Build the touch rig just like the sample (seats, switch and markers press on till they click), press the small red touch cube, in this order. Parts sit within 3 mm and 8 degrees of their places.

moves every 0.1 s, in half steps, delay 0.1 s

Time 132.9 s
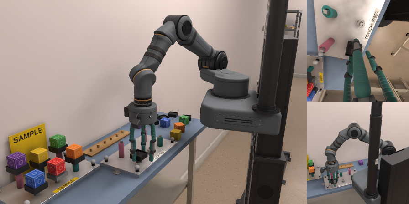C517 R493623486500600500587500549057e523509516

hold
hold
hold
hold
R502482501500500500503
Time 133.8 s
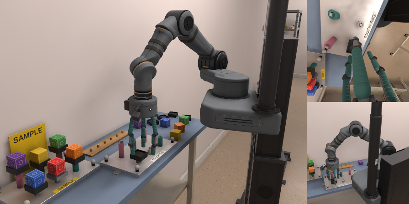C517 R493613489500600500586500552070e527500523

R506464593501490498500
R506480602501490498500
R507490604501490498500
R508498606501488498500
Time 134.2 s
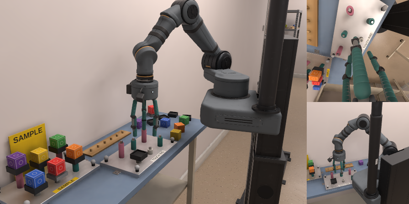C517 R494605512500600499581501559070e532493536

R507500604501488498500e519492554
R507500604501488498500
R509500604501488498500
R508502603503488500500
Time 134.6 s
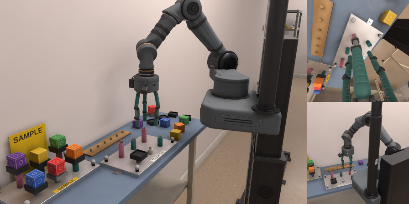C517 R495605532500600499576501565070e536491548

R505500603502488501500
R507500604500486500500
R508500606501486498500
R507502604503488500500
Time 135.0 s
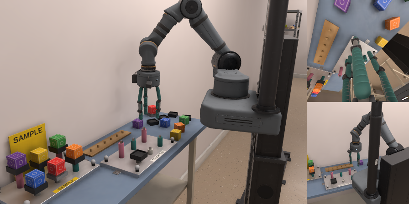C517 R496605558500600498568501573070e538490560

R507502604503488500500
R508504603503488500500
R508510603503488500500e506520551
R506520602503490500500
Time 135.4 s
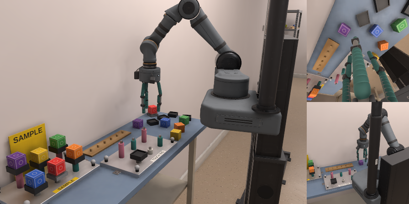C517 R497606581500600499561501579070e539492571

R508530597502490501500
R504548583502490501500
R503564566502492501500
R501560538
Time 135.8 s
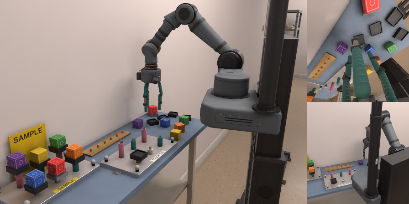C517 R499614597500600499555501583070e536500583

R499546513502498501500
R497526500
R498512499
hold
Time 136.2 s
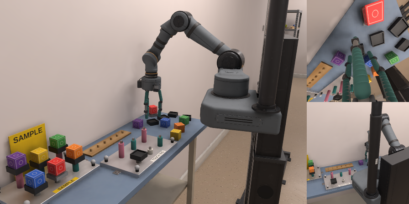C517 R498623601500600499554501584070e534504585

hold
hold
hold
R500518500
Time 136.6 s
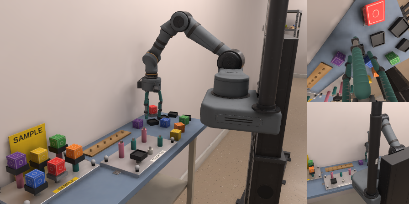C517 R499623601500600499554501584070e534504585

R500534500501500498493
R498536499
R498528499
R500516500
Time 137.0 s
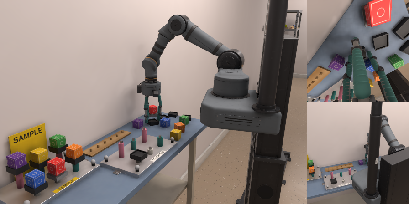C517 R499630601501600500554500584063e530509586

hold
hold
R500500500500500500490
hold
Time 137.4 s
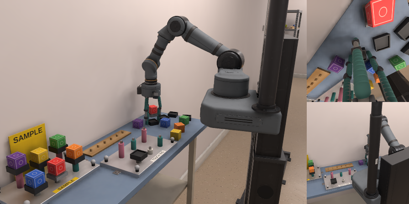C517 R498631601500600500554500584060e530509586

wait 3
R500500500500500500496
hold
hold
R501480498500498500500
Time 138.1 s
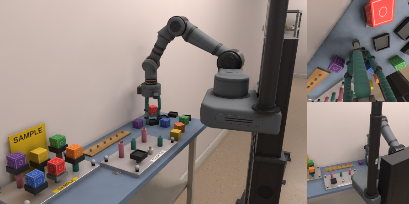C517 R499631601500600500554500584057e530509586

R500458494
R493436481500494500500
R488422463500490500500
R482426442498488499500e517456456
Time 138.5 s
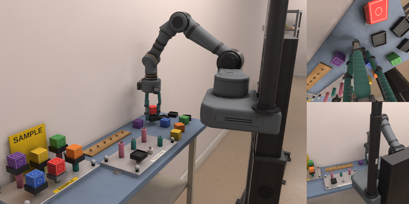C517 R497618597499600500550500586057e534500582

R477438424498488499500
R472454414498486499500
R469466408498484499500
R469476406498484499500
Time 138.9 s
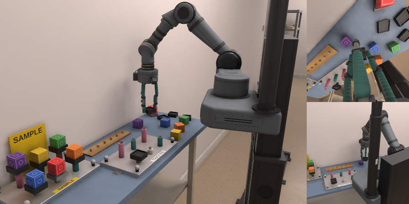C517 R493608581499600500542500591057e535493570

R468482403500484500500
R467488401500484500500
R467492401498484499500
R467496401498482499500e474508451
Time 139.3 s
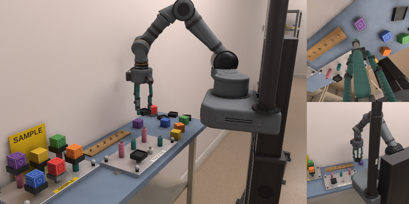C517 R485604557500600500530500596057e530492559

R467498401499482502500
R468500403499484502500
R468500403499484502500
R466500403499484502500
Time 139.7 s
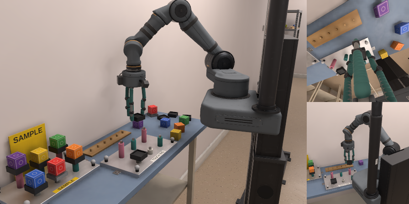C517 R478604536500600500517500599057e524494548

R467500401500484500500
R470500401500486500500
R468500403499488502500
R469500406499488502500
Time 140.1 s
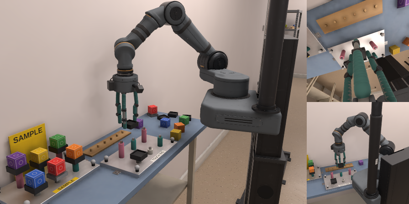C517 R472604514500600500506500600057e516497535

R470502413499490502500e471524448
R479512439499494502500e479528463
R491520468497496500500
R498516490
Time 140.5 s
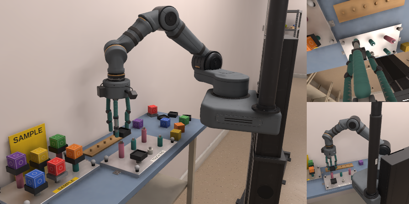C517 R467606500501600500501500600057e511502527

R498508499
hold
hold
hold
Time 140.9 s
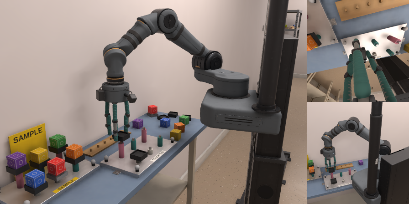C517 R467607500500600499501501600057e510503527

hold
R500506503500500500490
R500512503
R500514500
R500514500
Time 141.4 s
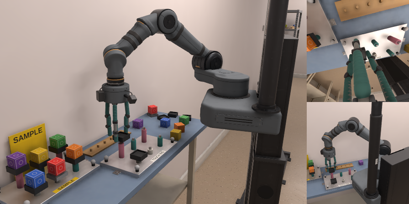C517 R467609500500600499501501600056e510504527

R500516500
R500518500
R500518500
R500516500
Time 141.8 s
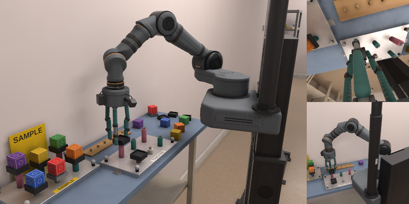C517 R467612500500600499501501600056e509506526

R500518500
hold
hold
R502506501
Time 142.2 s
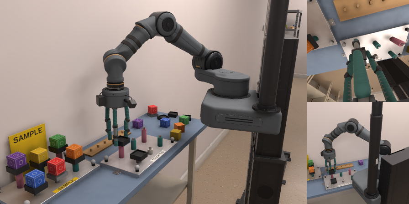C517 R467612500501600499501501600056e508506526

R502498501
R502496501
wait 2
R502498501
R502500501502500501511
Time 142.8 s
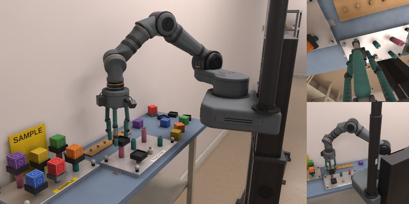C517 R467612500500600499501501600056e509506526

hold
R500500500500500500500
hold
hold
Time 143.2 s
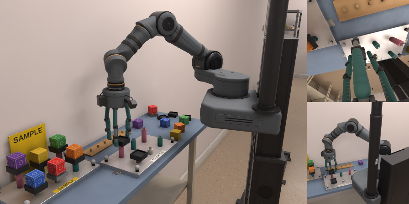C517 R467612500500600500501500600067e509506526

hold
hold
R500480500500500500503
R502458504
